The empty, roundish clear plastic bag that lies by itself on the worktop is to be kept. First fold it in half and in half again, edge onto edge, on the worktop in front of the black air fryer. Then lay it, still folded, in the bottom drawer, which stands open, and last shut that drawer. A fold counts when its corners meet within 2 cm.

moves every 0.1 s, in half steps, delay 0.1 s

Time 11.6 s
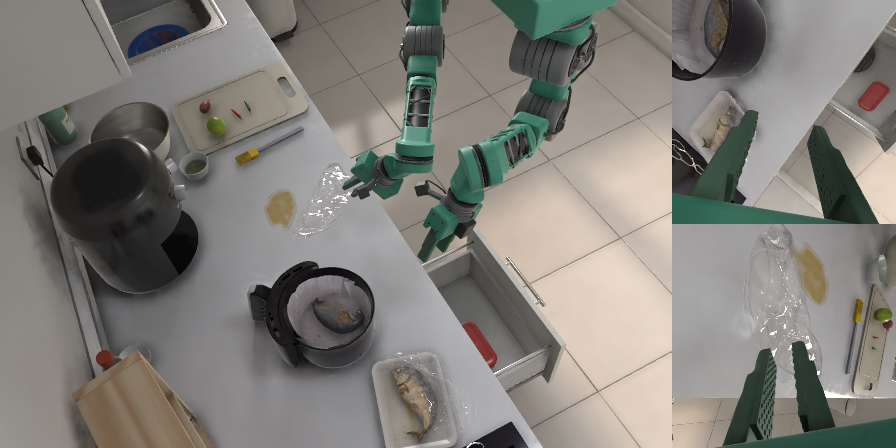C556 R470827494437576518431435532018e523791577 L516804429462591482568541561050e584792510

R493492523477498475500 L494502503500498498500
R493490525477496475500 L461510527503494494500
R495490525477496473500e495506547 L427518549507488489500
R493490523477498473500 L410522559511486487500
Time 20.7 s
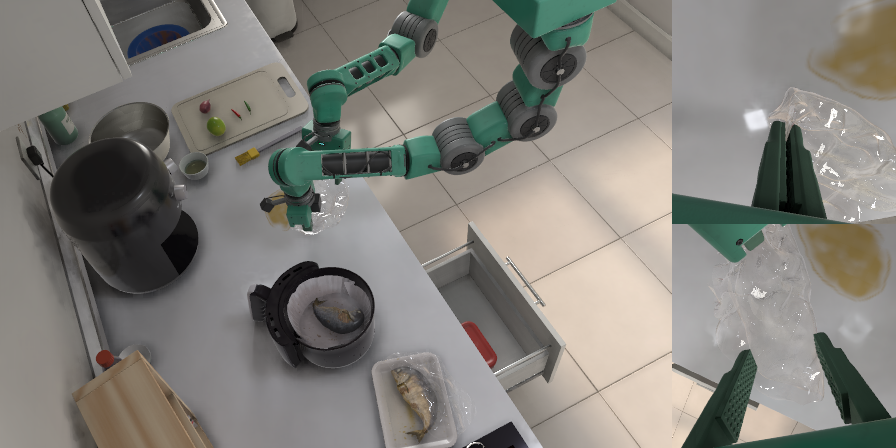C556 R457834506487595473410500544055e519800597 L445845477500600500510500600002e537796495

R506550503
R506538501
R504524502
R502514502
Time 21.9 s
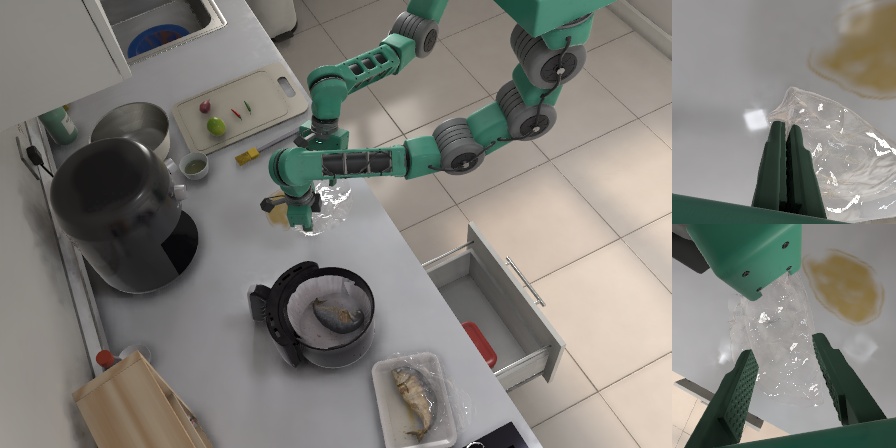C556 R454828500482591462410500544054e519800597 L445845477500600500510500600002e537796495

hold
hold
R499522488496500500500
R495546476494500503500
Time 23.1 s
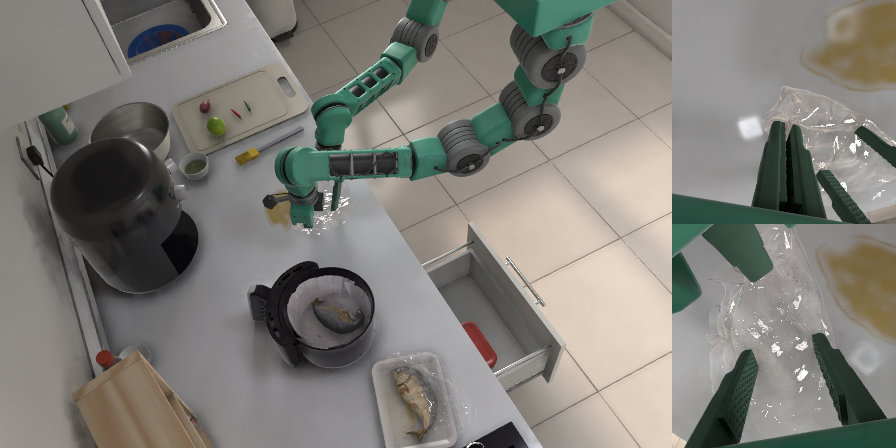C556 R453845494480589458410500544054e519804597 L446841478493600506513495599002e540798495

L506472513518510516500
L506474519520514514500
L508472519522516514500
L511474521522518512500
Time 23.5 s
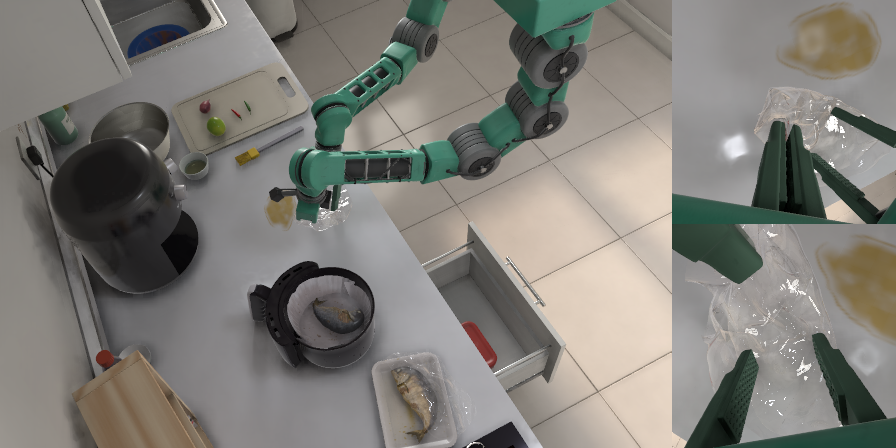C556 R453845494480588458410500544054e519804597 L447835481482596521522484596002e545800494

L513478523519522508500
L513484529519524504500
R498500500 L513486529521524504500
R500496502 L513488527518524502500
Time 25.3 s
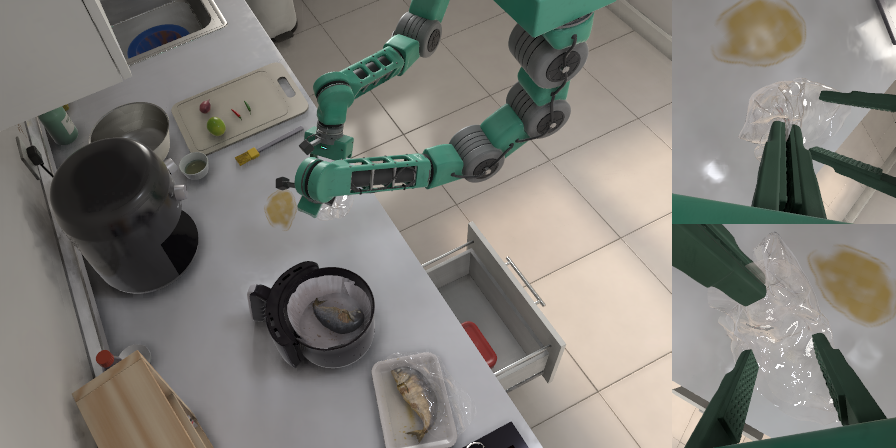C556 R456833500479588458410500543054e521803600 L451829489485588546546466582002e547800491

R479470597509492507500 L503502512487502506500
R479472595509494507491 L506502515475500511500
R479472593509494507500 L508500519471500513500
R481472595511494507497 L508498519471500513500
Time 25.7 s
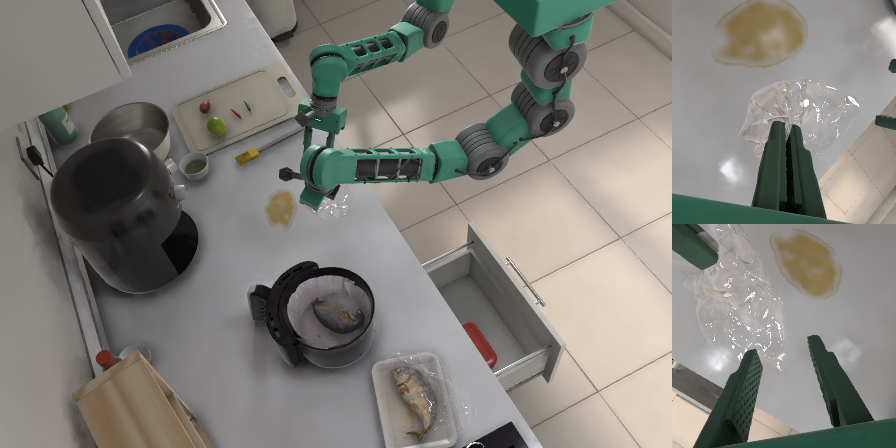C556 R451826520476589462408492539045e527802608 L452829491480592535548479585002e550801494

R479470597511494507500 L506500517470500516500
R477468597511492507497 L506502519470500516500
R479470595511492509500 L511504521469500514500
R479470595509494509497 L508502519469500514500
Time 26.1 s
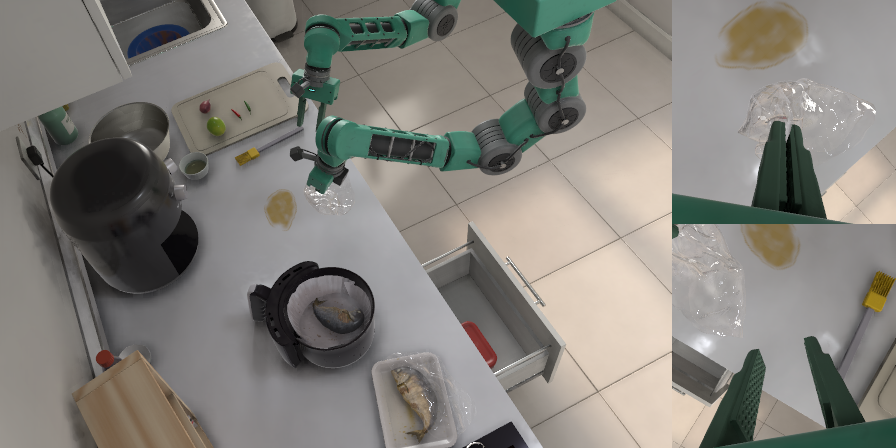C556 R447820541473590467407485533039e532800613 L454829496469594514549504587002e559805500

R479472595509494507500e520502502 L506506517471502513500
R477470597511494507497e511510495 L506508517469502514500e544506513
R477470595511494507500e507510491 L506508517469500514500
R477468595509494509497e509498491 L508506519470500516500
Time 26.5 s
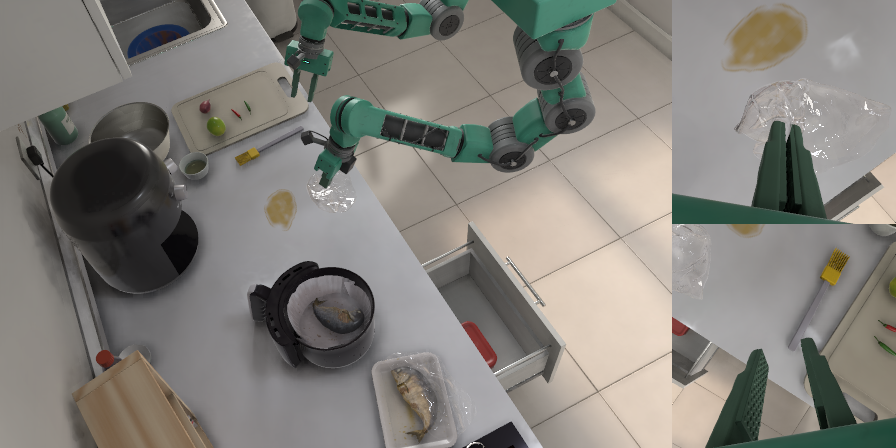C556 R442813561470591471406477527033e537801614 L455830499460591492548528583002e567808503

R479472595511492507500e505496491 L508512517472500515500
R482470589511494507500 L506510515472500515500
R486480554507496505500 L504514516469500514500
R494494521 L506516517469500514500
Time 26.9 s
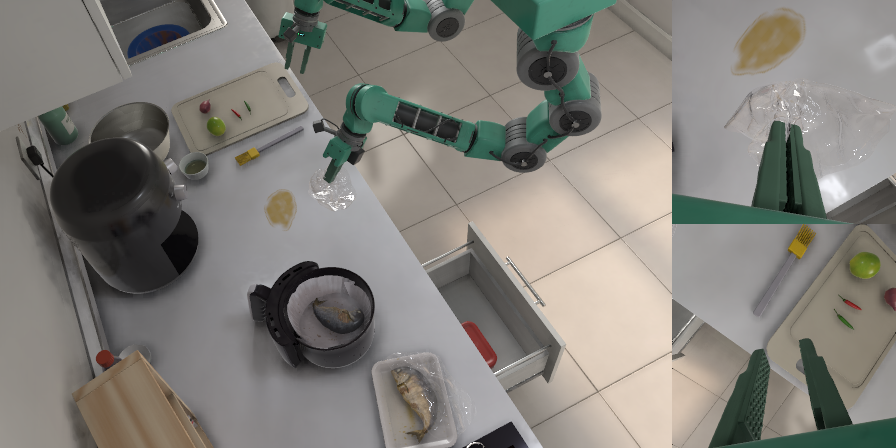C556 R438807580466591475407470520030e538799612 L457833503449581470543554572002e578811504

L508522517469502510500
L508532517466504506500
L506536517464506506500
Re492514499 L506536517466506506507e508502497
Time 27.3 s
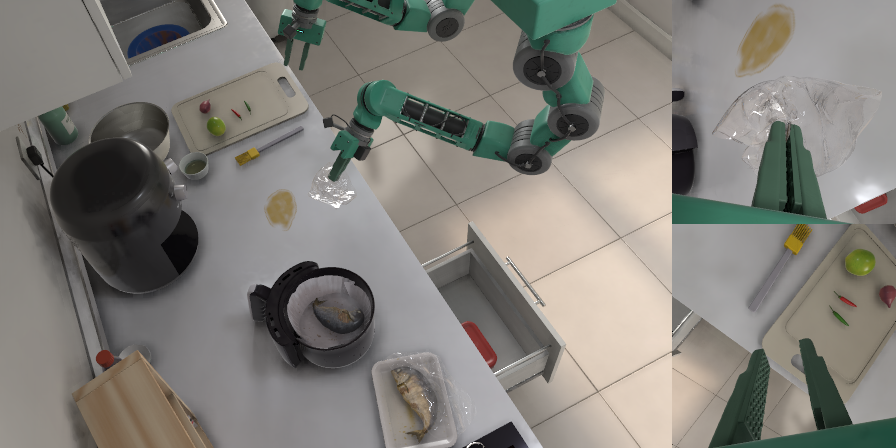C556 R437807581466591475407470520030e538799612 L458838507444570455541570558002e581812503

L505520511480504502500e504494498
L503506506492502501512e502496498
L500496502
L504498504500500500515
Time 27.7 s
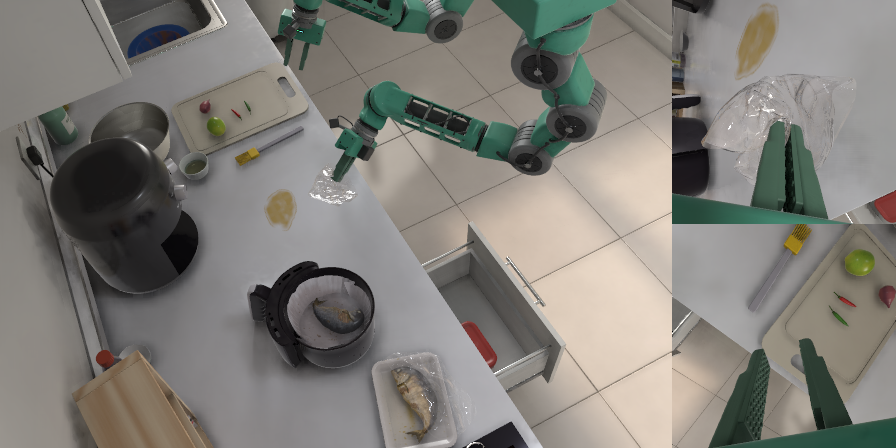C556 R437807581466591475407470520030e537801611 L459842509441562448541578547006e582812503

L516482514
L529470525
L536462532
L534460530502498498500
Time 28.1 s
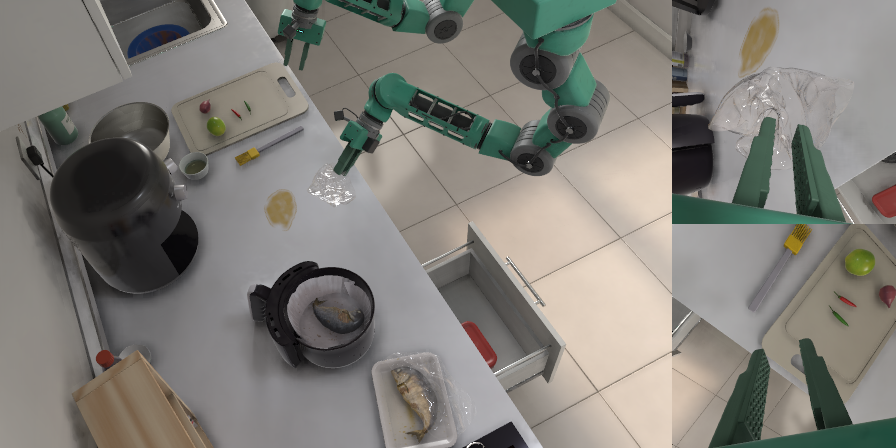C556 R437807581466591475407470520030e537801611 L464837513441562448541578547018e583811502

L513464509511492491500
L488472485518486484500
L475472475522482479500
L477474477521482477500
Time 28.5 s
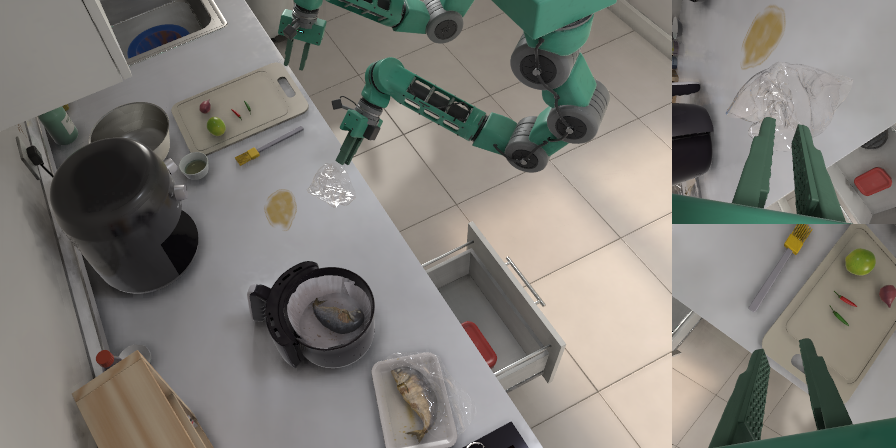C556 R437807581466591475407470520030e537801611 L465830513450571451543570557018e580810503

L477472477524482479500
R503504494498502498494 L477472477524482479500
R515518456493506495500 L477470477522482479500
R528534416487508491488 L479470478522484479500
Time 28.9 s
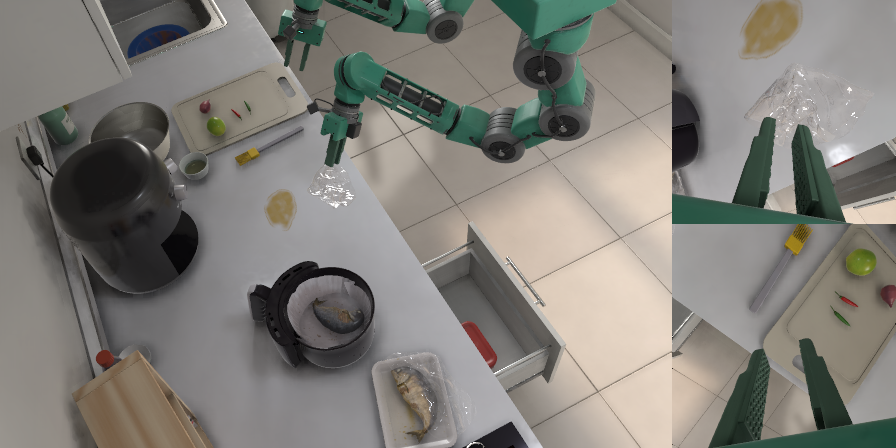C556 R438808579466591475407471522030e537801611 L460824508469586459544552574018e566805508

R534544397485510490500 L481474476524484479500
R536544397484510488488 L481480474524486479500
R536544395484510488500 L483486476526492481500
R534544395482510488494 L485494478530498484500
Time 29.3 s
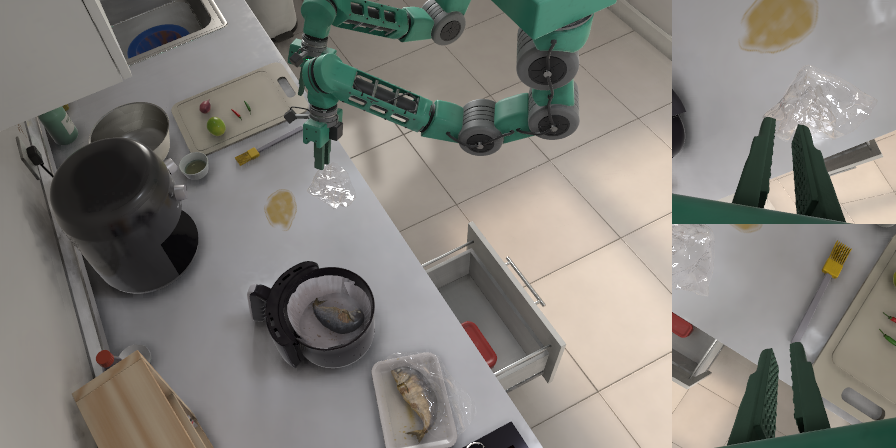C556 R445817558471590468407481531011e538805614 L456819503487595472542531586018e551797508

R536544395482510488500 L489500477533500486500
R536542395482510488493 L489500475533500486500
R534542393482510488500e486512500 L487500475532500484500e466462472
R531540402484510488500e485508496 L487498475530500484500e468454471
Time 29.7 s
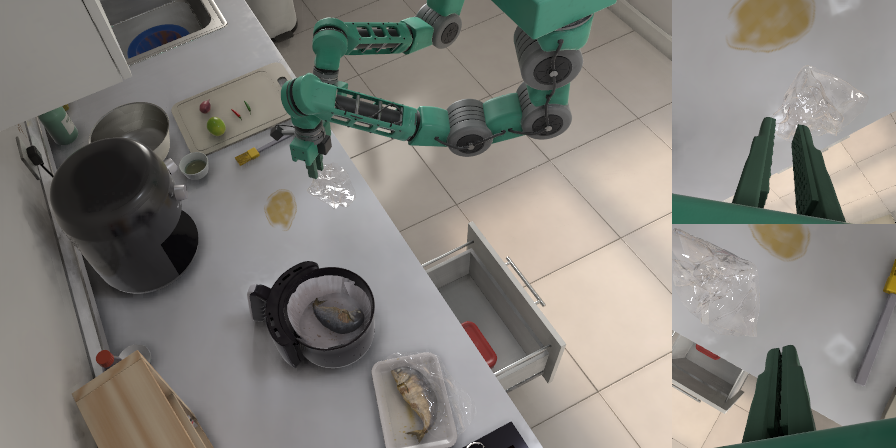C556 R453826535476588459409493540000e535809615 L453819498498600496543505590018e543791503

R521526439489506493500 L487498475531500486500
R508508479 L489498477529500487500
Re500504500 L494498487519500492500e482466480
hold
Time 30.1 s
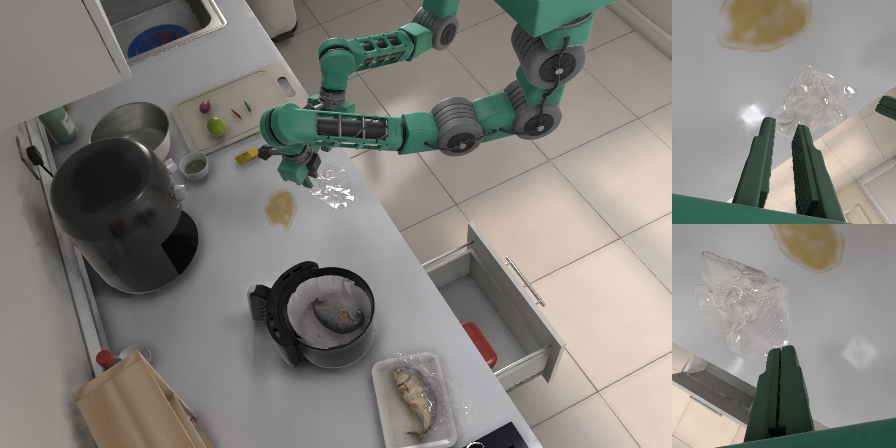C556 R457831525478587455410500544000e533810615 L451818493509598517543480588018e536782497

hold
hold
hold
hold
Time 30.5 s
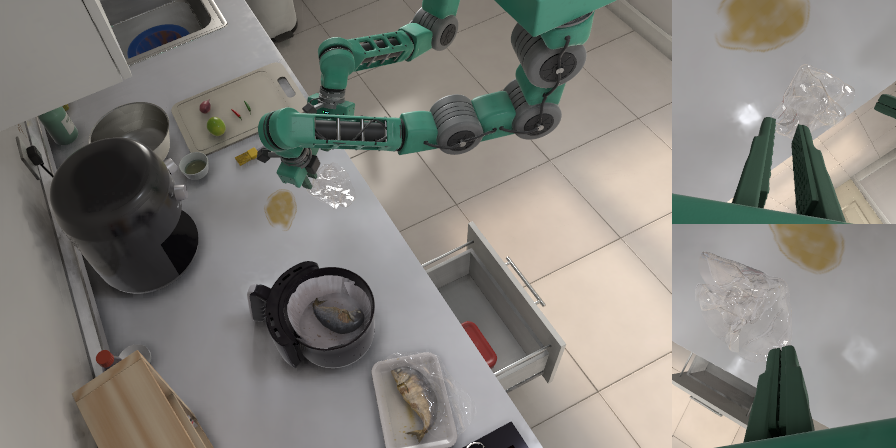C556 R457830525478587455410500543000e533810615 L450818493509598519543479588018e535780496

hold
R498500500
hold
hold
hold
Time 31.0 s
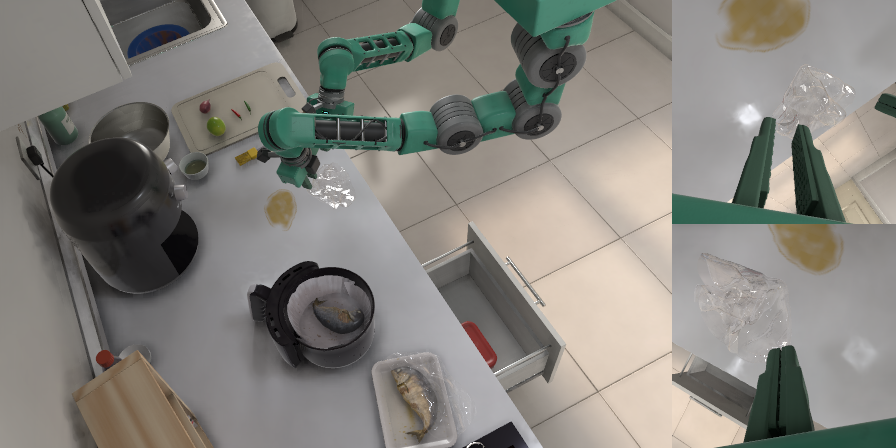C556 R456830525478587455410500543000e533810614 L450818493509598519543479588018e535780496

R508530503 L498522486507500495482e491498489
R515558504e523502523 L495542474513500492500e487492479
R514562500 L499552478513500494500e490498483
R508546497 L503546492510500497500e503506490
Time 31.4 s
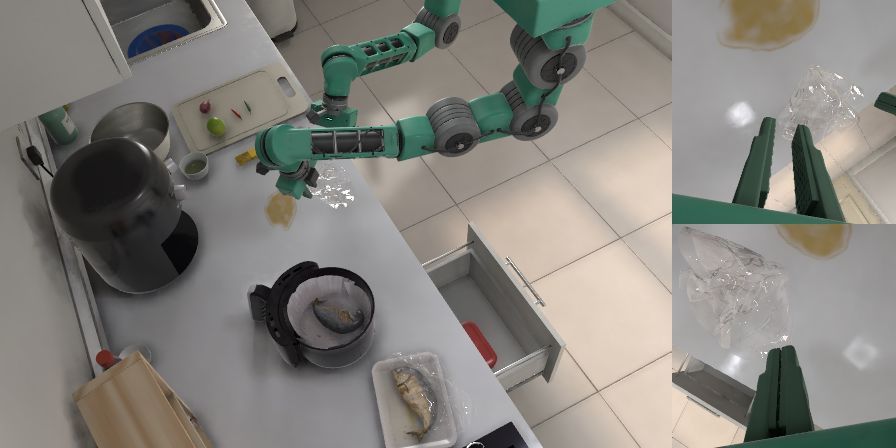C556 R458838525478587455410500543000e535811617 L450824489513596525542472587018e533779494

R504534498e505502507 L514536516e515522504
R500518498e502498504 L523518538e526526515
R500508498e500498500 L526512551e531524521
R500504500e500500500 L526514553e531522521
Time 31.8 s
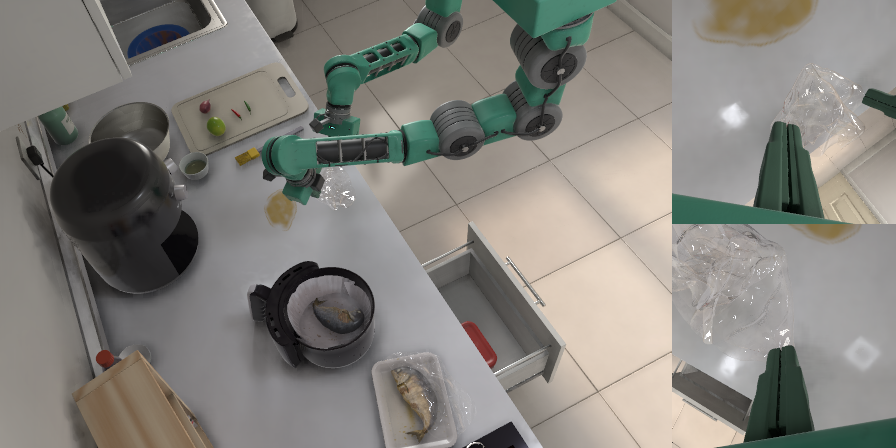C556 R459844524478587455410500543000e537811618 L454831494514595527542469586000e536782494

Re500498500 L522516550e528520517
L522524546
L521530540
L518536534
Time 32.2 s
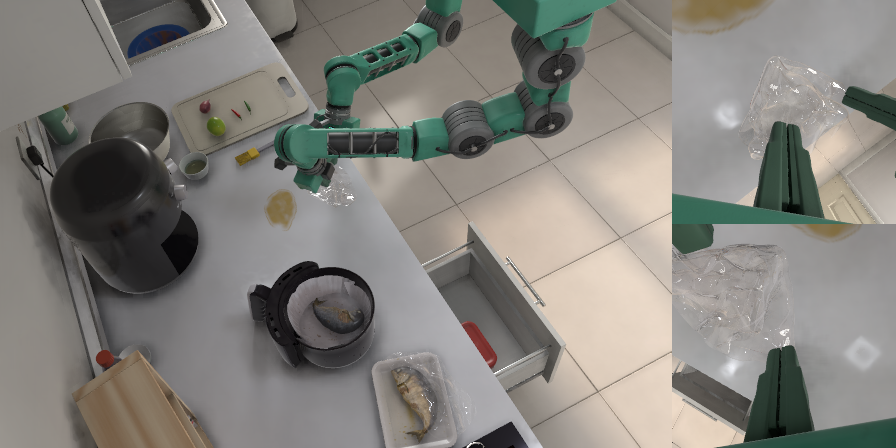C556 R459845524478587455410500543000e537811618 L459835505513595527542470586000e542787499

L513538527
L509534523
L508526515
L505518509
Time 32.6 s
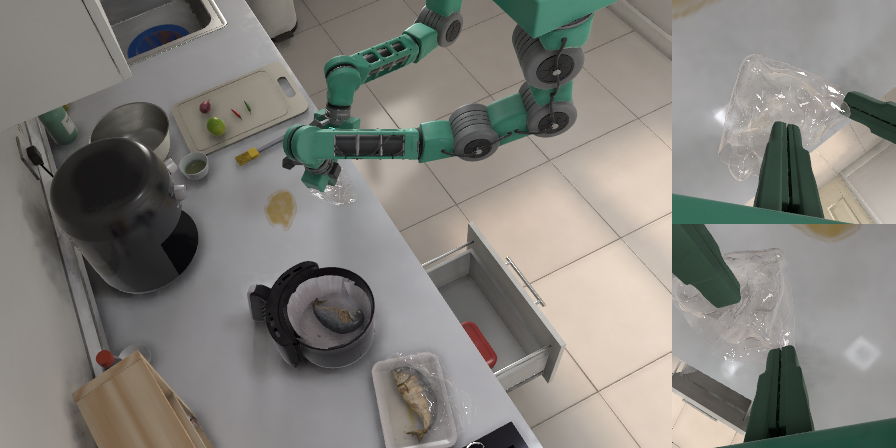C556 R459845524478587455410500543000e537811619 L461843511514595527542469586000e547793501

L502510504
hold
hold
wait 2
R500502498 L500500500502500500500
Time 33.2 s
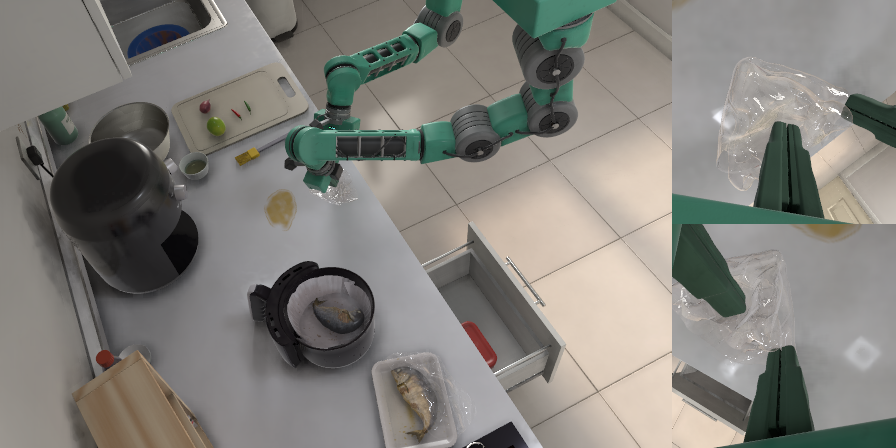C556 R459845524478587455410500543000e537811619 L462844511514595527542469586000e547794501

R499512494 L500502502504500498500
R497520490 L500506502508500497500
R497518490 L500510502510500497500
R497512494 L502512502511500495500
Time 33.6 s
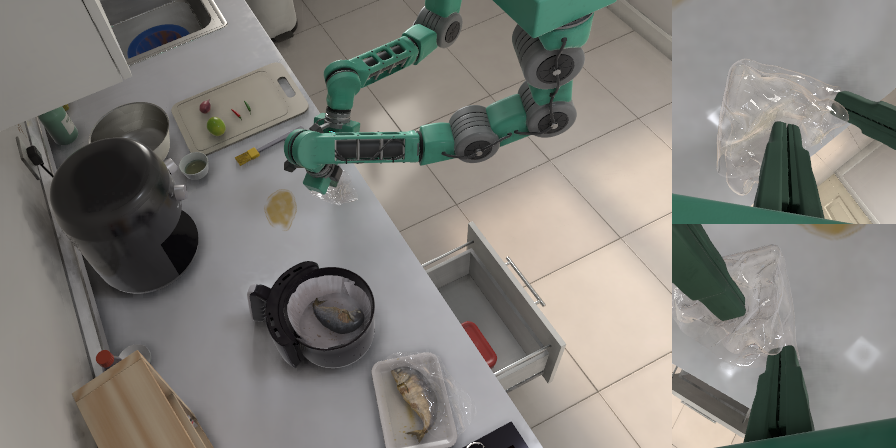C556 R458847523478587455410500543000e537812618 L462845512515594531541465584000e546794501

L507508509513500492500
L510502515511500495500
L512500517509500495500
L512500517509500495500
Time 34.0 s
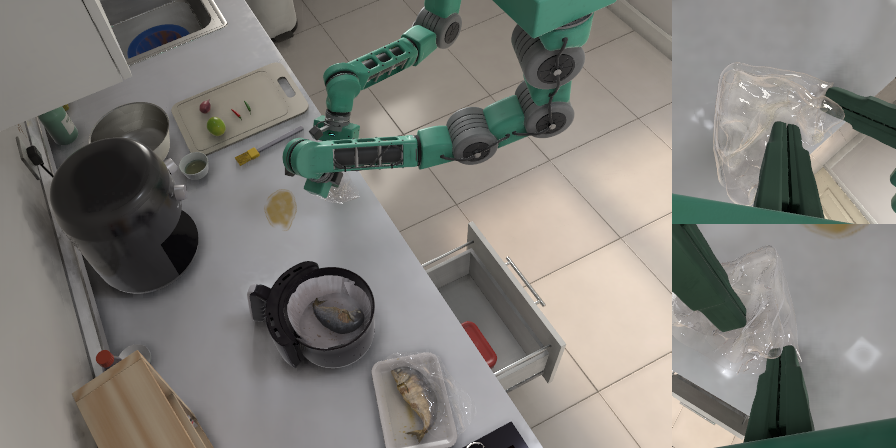C556 R458848523478587455410500543000e536812618 L464846514519590540539456581000e545794500

R500500500 L510500517508500497500
L510500517506500497500
hold
hold
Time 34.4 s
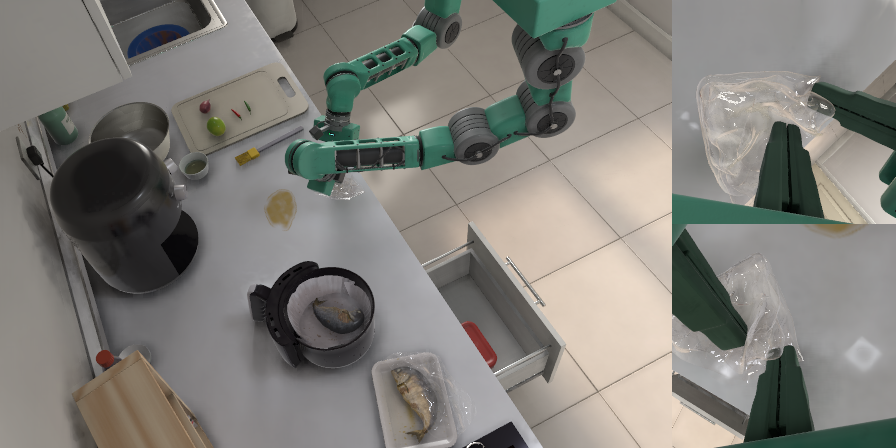C556 R458848523478587455410500543000e536812618 L465846517521587544538451579000e546794500

L500500500
hold
hold
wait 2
R510478519504502498500 L495476491496496502500
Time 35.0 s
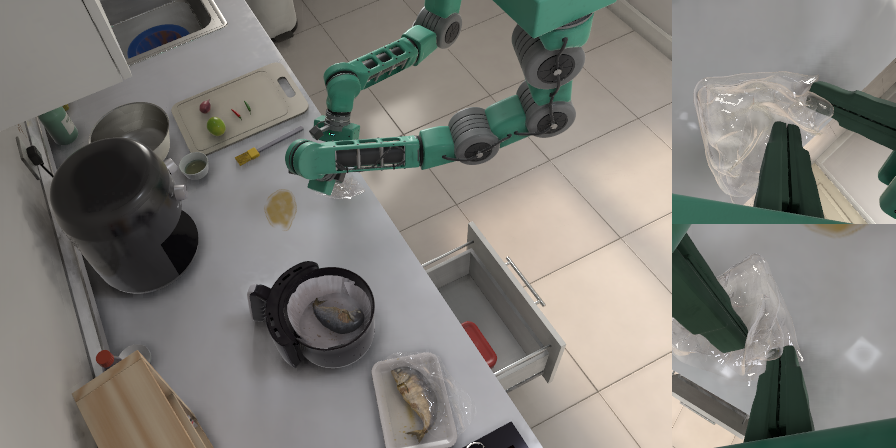C556 R458848523478587455410500543000e536812618 L466846517521587544538451579000e546794500

R520458532507502495500 L492454481492490503500
R527460523507506495500 L490448463490484503500
R531476504507512495500 L489458445488480503500
R536480494509516495500 L489476437485480506500
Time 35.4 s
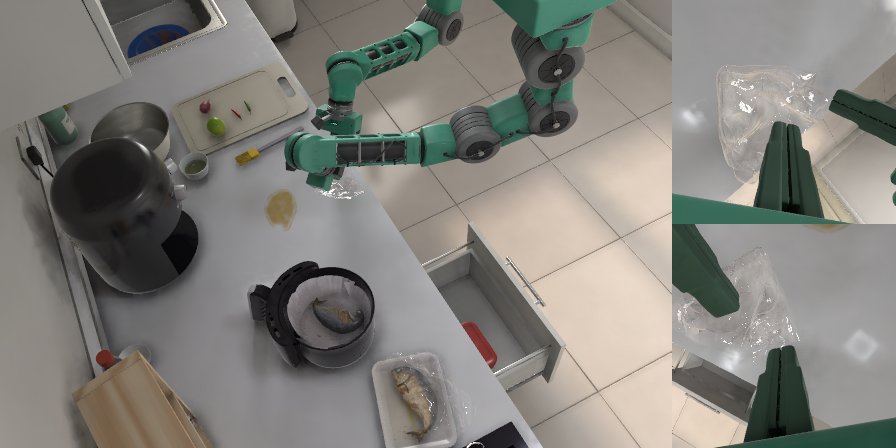C556 R462842527479589459411500546000e538811619 L464839513517590541533456583000e547792499

R535482492509516495500 L489496445485482506500
R533490488507516495500 L492504467488490503500
R528498483507516495500
R526500479507516495500
